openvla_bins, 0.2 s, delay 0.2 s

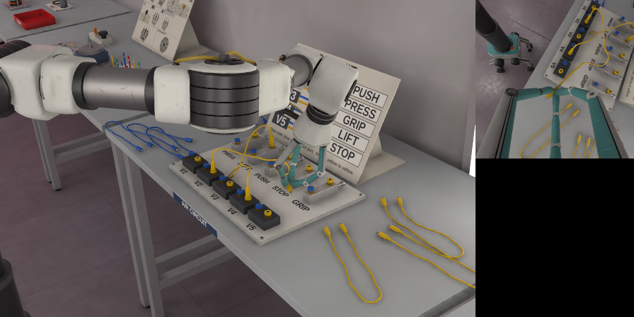R 116 52 1420, -24 68 69, 85 -20 49, 3, tips 0 -10 197, 3 5 197, -4 5 197. Base. Camera 902, -7 -88 -48

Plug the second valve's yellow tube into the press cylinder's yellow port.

117 99 125 147 115 145 48 128 128 128 128 128 128 128 128 128 128 128 128
